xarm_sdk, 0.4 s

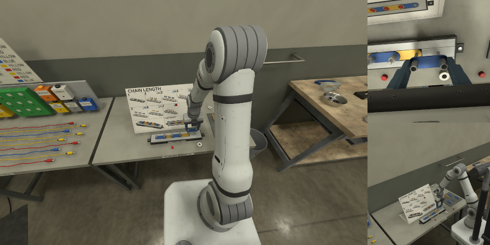R 478 49 948, 0 0 -100, 4 -100 0, 63. Base. Camera 1 144 1579, 64 -5 -77, -8 -100 0
arm.set_servo_cartesian([477.6, 49.1, 947.6, 179.8, 0.1, 2.3])
arm.set_gripper_position(488)
base.move(0.0, 0.0, 0.0)

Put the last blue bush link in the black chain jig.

arm.set_servo_cartesian([476.1, 50.5, 943.0, 179.9, 0.2, 1.8])
arm.set_gripper_position(418)
